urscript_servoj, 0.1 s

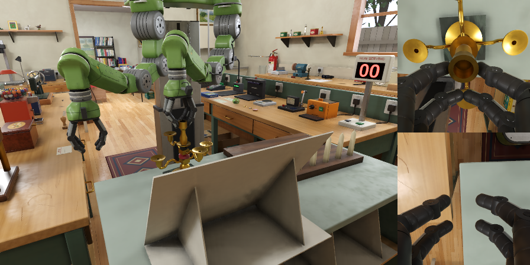R joints 47 -12 73 52 120 148 -17, 372 -509 1030, 0 0 -100, 0 100 0, 29, tips 18 -23 147, 18 22 147, -18 22 147, -18 -22 147. L joints -51 28 33 57 75 -165 -143, 418 -213 1075, 0 0 -100, 3 -100 0, 25, tips 19 20 146, 18 -21 147, -18 -7 142, -18 7 142. Torso joints 821. Base. Camera 1176 -513 1321, -85 42 -33, 45 89 -2
servoj([0.8160, -0.2143, 1.2793, 0.9042, 2.0867, 2.5868, -0.2991]) # right
rq_move(196) # right
set_thumb([0.018, -0.023, 0.147]) # right
set_index([0.018, 0.022, 0.147]) # right
set_middle([-0.018, 0.022, 0.147]) # right
set_ring([-0.018, -0.022, 0.147]) # right
servoj([-0.8838, 0.4884, 0.5786, 1.0006, 1.3044, -2.8757, -2.4887]) # left
rq_move(204) # left
set_thumb([0.019, 0.020, 0.146]) # left
set_index([0.018, -0.021, 0.147]) # left
set_middle([-0.018, -0.007, 0.142]) # left
set_ring([-0.018, 0.007, 0.142]) # left
set_torso([0.821])
set_base([0.000, 0.000, 0.0000])

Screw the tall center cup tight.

servoj([0.8163, -0.2166, 1.2814, 0.9050, 2.0859, 2.5877, -0.3002]) # right
rq_move(195) # right
set_thumb([0.018, -0.023, 0.146]) # right
set_index([0.018, 0.023, 0.147]) # right
set_middle([-0.018, 0.023, 0.147]) # right
set_ring([-0.018, -0.023, 0.147]) # right
servoj([-0.8833, 0.4862, 0.5834, 0.9981, 1.3034, -2.8746, -2.4849]) # left
rq_move(189) # left
set_thumb([0.019, 0.026, 0.146]) # left
set_index([0.018, -0.026, 0.147]) # left
set_middle([-0.018, -0.015, 0.143]) # left
set_ring([-0.018, 0.015, 0.143]) # left
set_base([0.000, 0.000, -0.0002])
